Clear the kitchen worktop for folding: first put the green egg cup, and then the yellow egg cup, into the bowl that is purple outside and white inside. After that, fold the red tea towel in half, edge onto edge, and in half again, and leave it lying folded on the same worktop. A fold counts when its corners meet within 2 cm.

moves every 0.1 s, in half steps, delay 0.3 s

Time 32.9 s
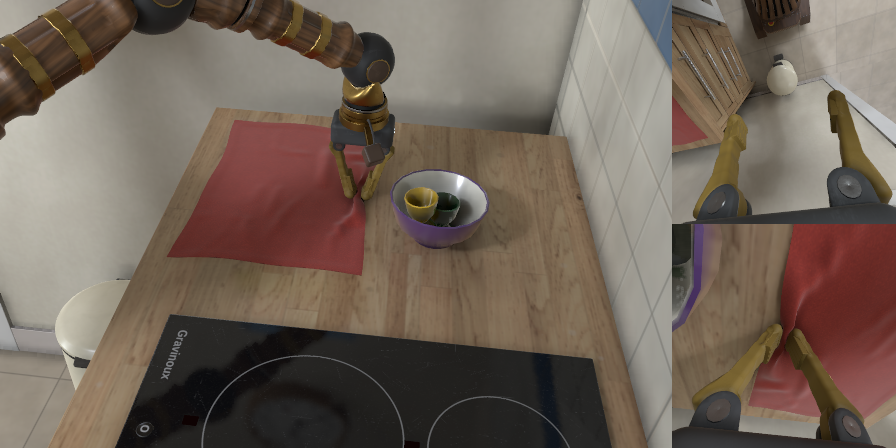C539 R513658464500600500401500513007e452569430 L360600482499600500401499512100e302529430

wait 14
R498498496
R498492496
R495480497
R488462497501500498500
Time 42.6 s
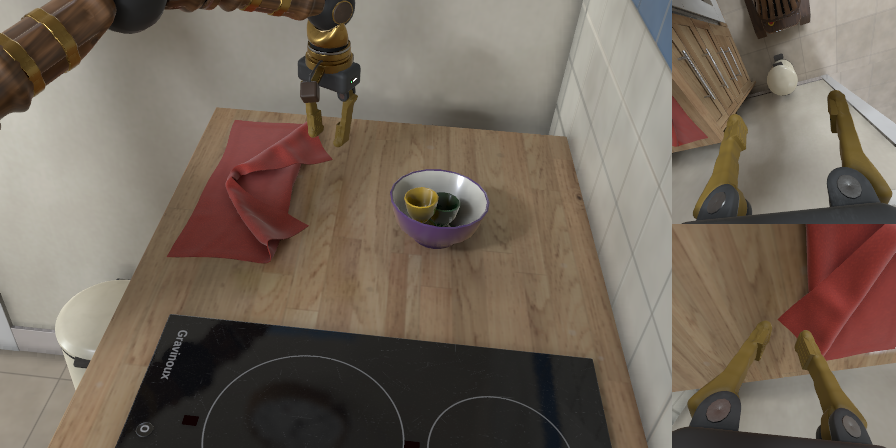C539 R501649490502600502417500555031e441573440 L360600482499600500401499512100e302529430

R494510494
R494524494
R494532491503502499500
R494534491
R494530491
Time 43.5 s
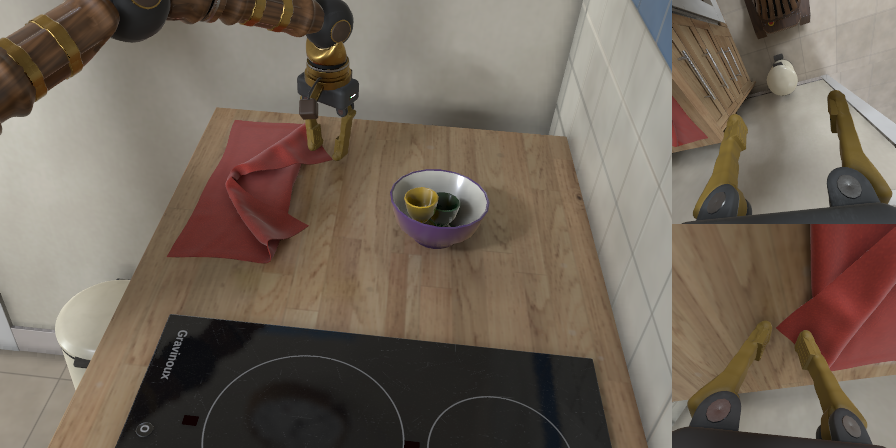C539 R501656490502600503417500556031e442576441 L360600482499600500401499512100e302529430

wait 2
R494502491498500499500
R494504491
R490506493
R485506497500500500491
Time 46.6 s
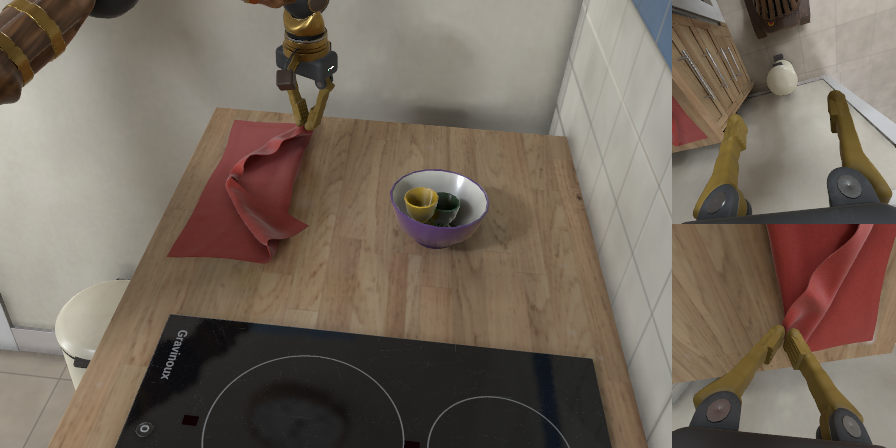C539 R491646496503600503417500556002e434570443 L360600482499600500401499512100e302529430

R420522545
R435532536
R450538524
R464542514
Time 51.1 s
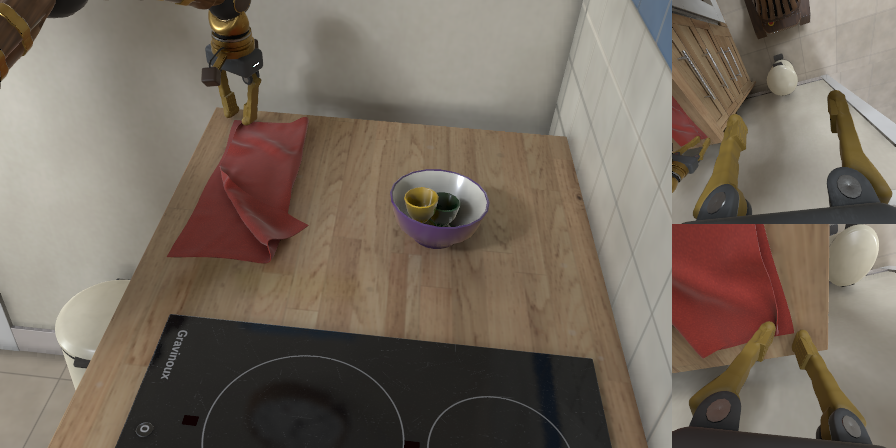C539 R462656515503600506417499556024e417574451 L360600482499600500401499512100e302529430

R481502499
R490504493
R496506492
R497504491
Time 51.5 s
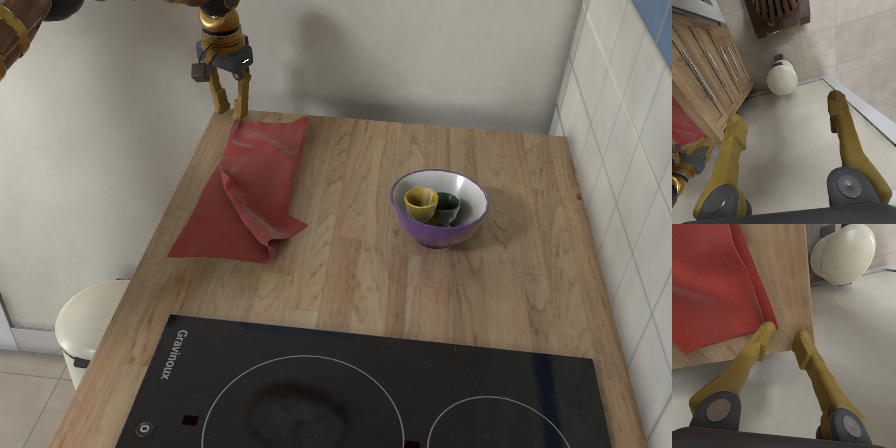C539 R458656518503600506417499556024e415575452 L360600482499600500401499512100e302529430

hold
hold
R497490491
R498480489
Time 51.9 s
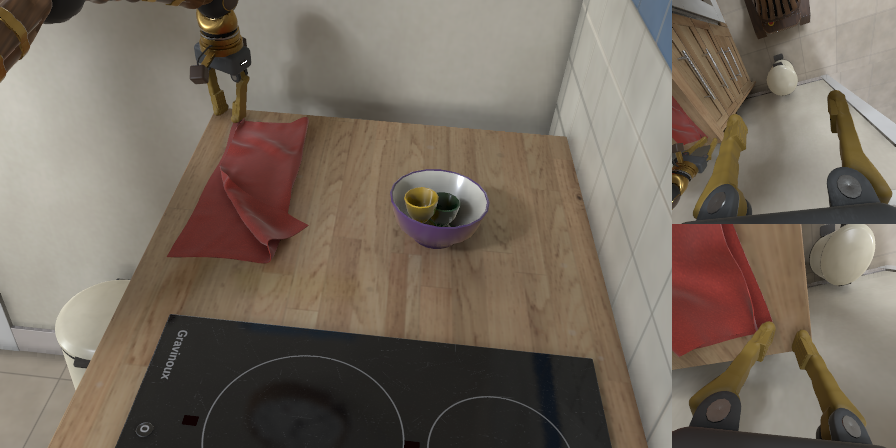C539 R458657519503600506417499556024e415576452 L360600482499600500401499512100e302529430

R498464489
R503454473500496500508e509512501
R519454443500482500500e506484494
R536462411498470499500e509464487
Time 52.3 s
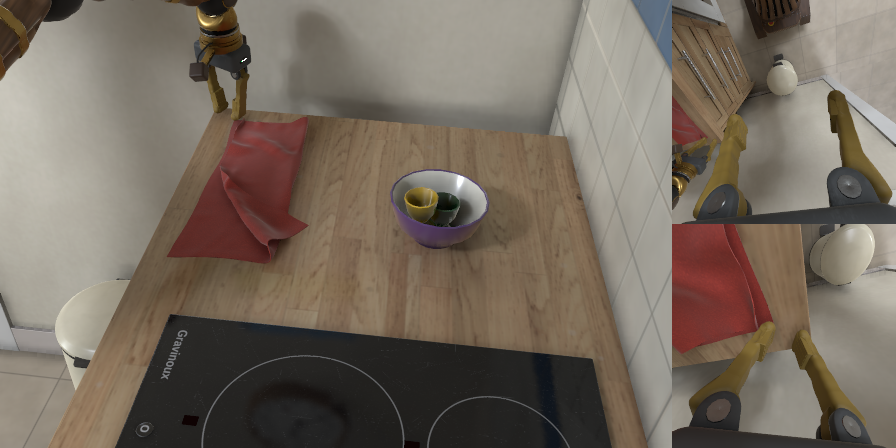C539 R458656519503600506417499556024e415575452 L360600482499600500401499512100e302529430

R548472388497460501500e523456477
R553482377497456501500e534458474
R556486374497454501500e542462470
R557488372496452499500
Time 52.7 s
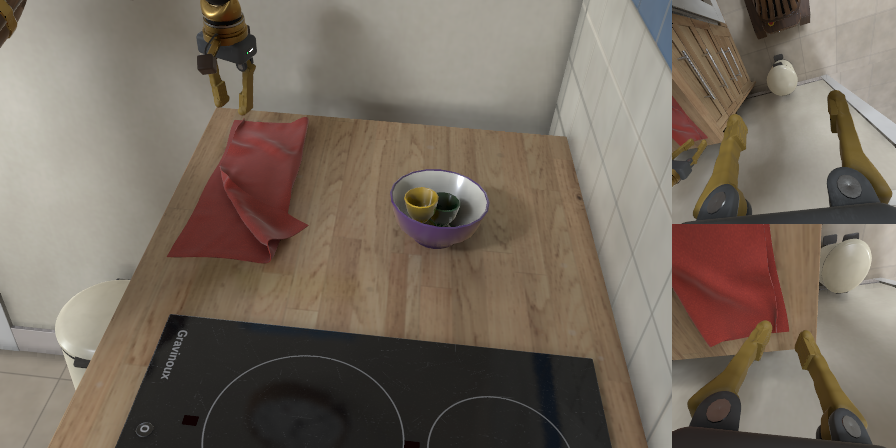C539 R462649510503600506411500546032e413566450 L360600482499600500401499512100e302529430

R557488372496452499500
R558488370496452499500
R558488370496454499500
R558486370496454499500
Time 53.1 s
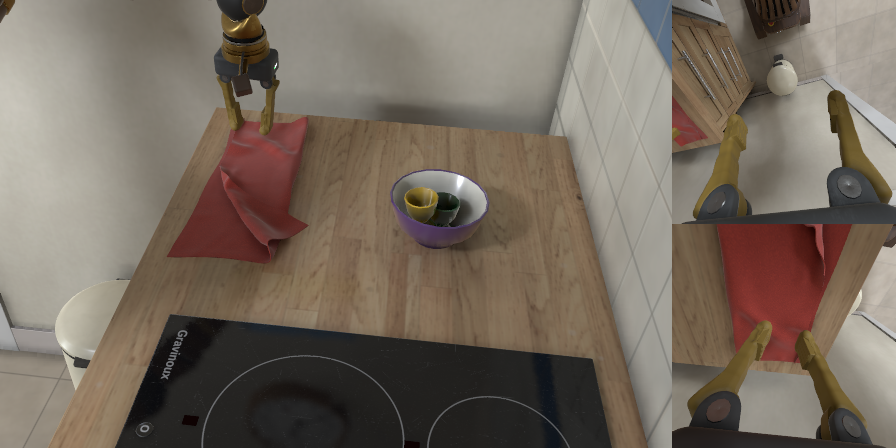C539 R471646489501600505402500520032e418553442 L360600482499600500401499512100e302529430

R557486372496454499500e552486458
R556490374496454499500
R553502377497454498500
R547516394497460498500
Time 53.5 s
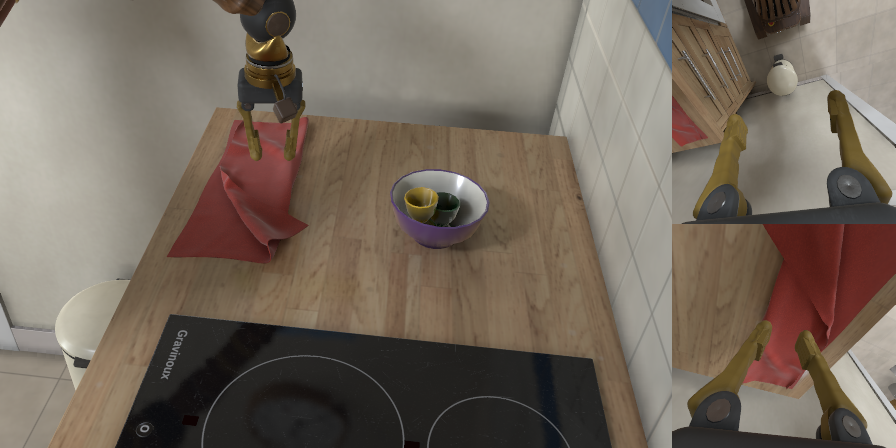C539 R481644467500600503400500491032e428544431 L360600482499600500401499512100e302529430

R532532427497474498500
R516536462
R506526484498496499500
hold
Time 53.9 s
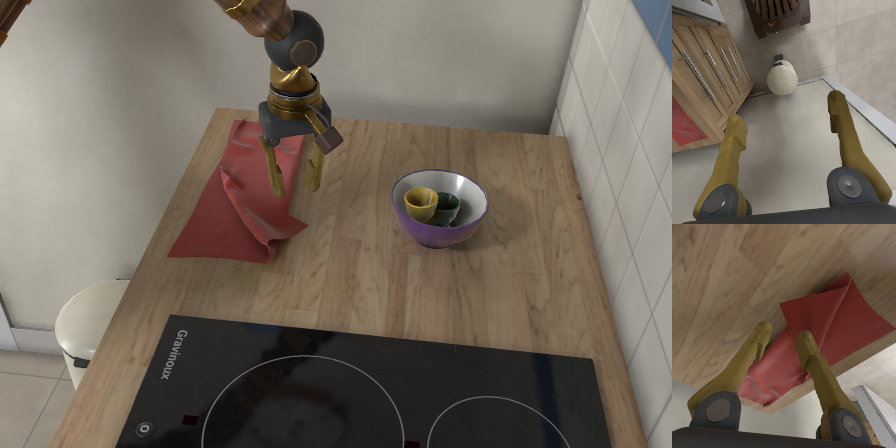C539 R490646447500600502406500466032e438539419 L360600482499600500401499512100e302529430

hold
hold
hold
R498510496
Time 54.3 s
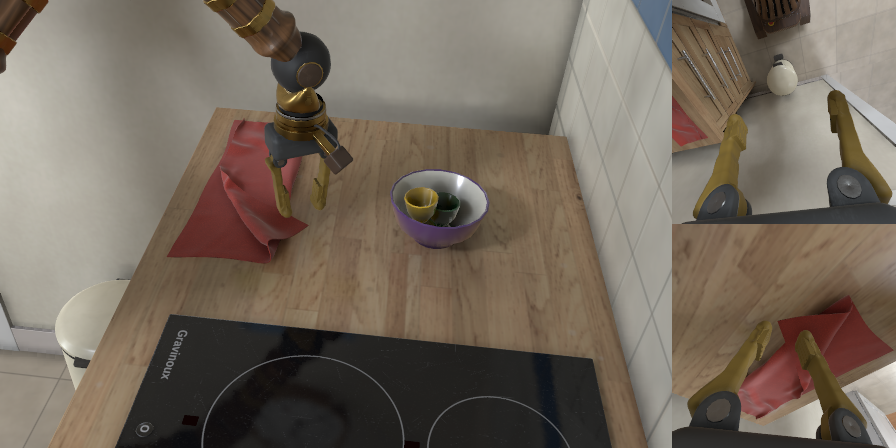C539 R492650445500600501407500463032e442541417 L360600482499600500401499512100e302529430

R499522494500502500500
R499530494
R499532494
R499528494500502500500
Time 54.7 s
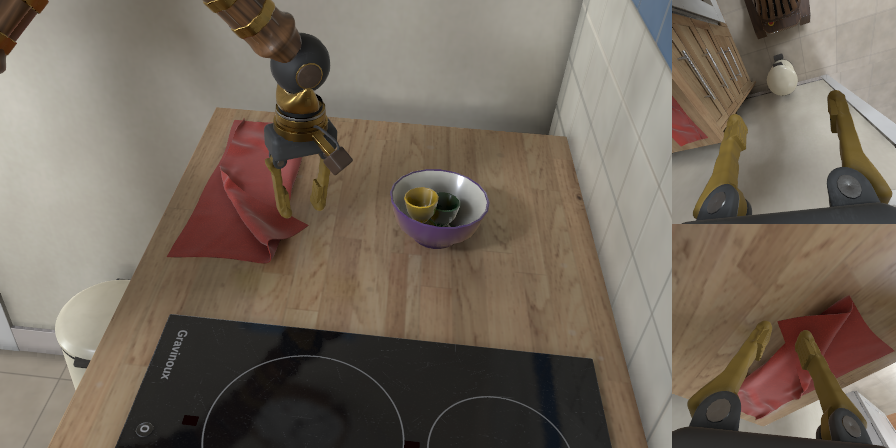C539 R491652445500600501407500463032e442542418 L360600482499600500401499512100e302529430

R499524494
hold
R499506497
hold
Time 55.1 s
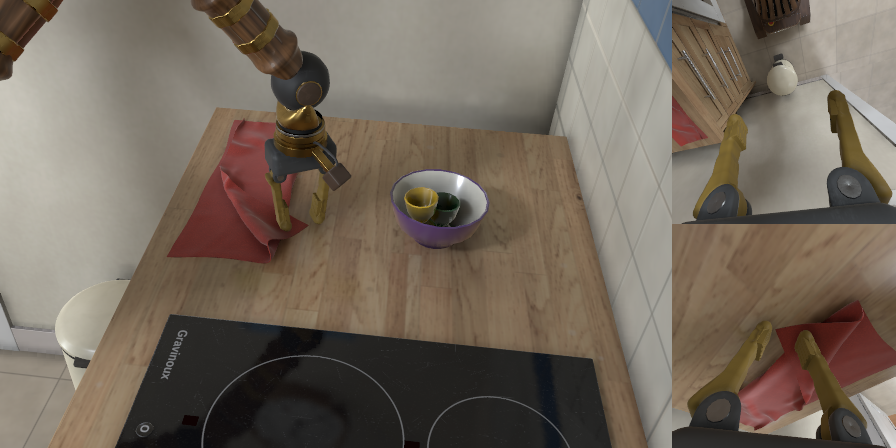C539 R491657444500600500407500464032e444544418 L360600482499600500401499512100e302529430

hold
R502506497498500499500
R502508497
R496508495
R491508492501500498491
R487508491
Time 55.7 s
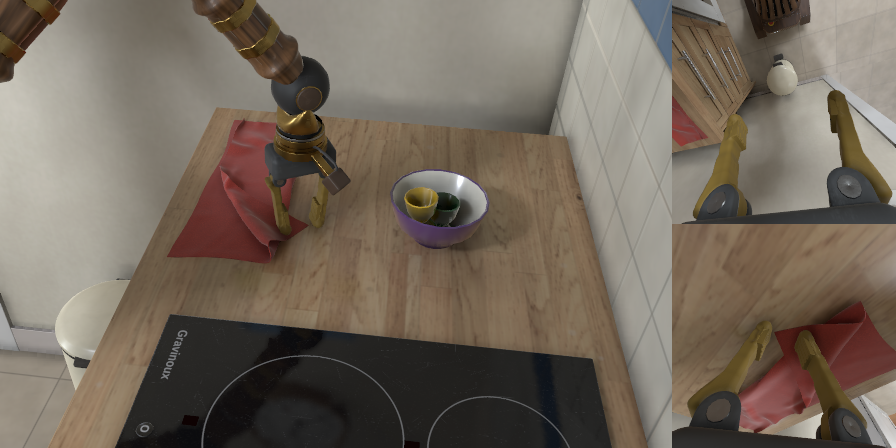C539 R491658444500600500407500464032e445546419 L360600482499600500401499512100e302529430

R487508491501500498487
R488508492
R491508492498500499493
R493508493498500499494
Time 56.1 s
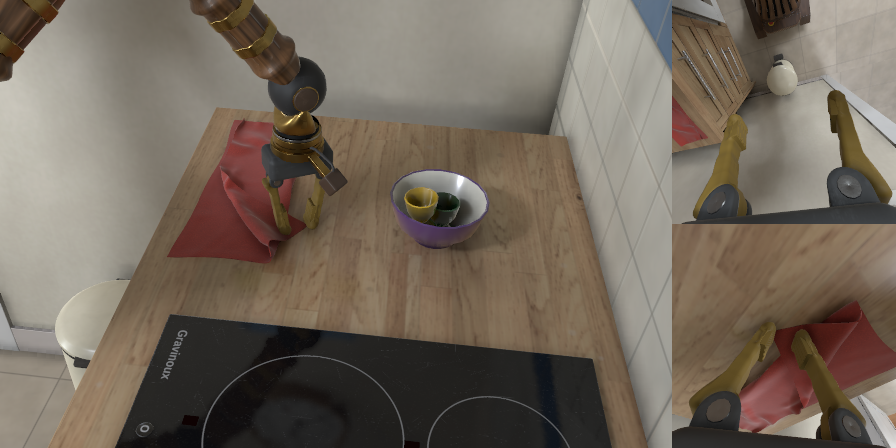C539 R490658444500600500407500464022e445545419 L359600482499600500401499512100e302529430

hold
R501506496501500498495
hold
hold
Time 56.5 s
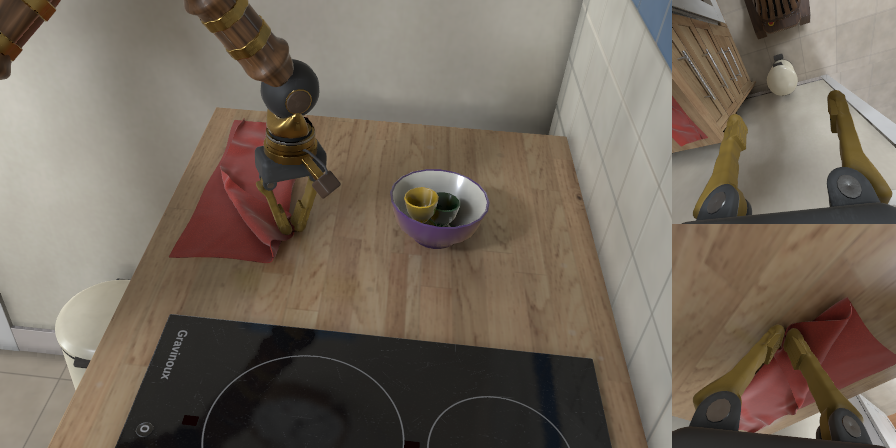C539 R488658443500600500407500464003e444544419 L359600482499600500401499512100e302529430

hold
R501502496
R501498496
R497486493e482512531
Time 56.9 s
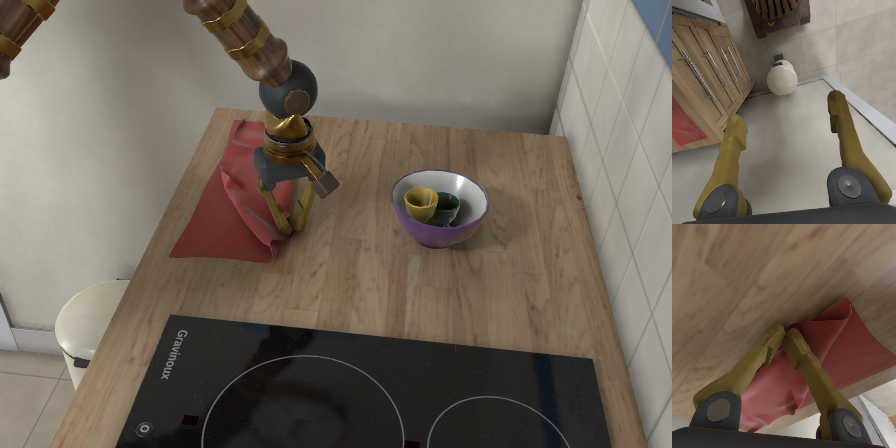C539 R488658443500600500407500464002e444544418 L359600482499600500401499512100e302529430

R493470493e475500527
R479446488
R463430483
R443430474
R427438468
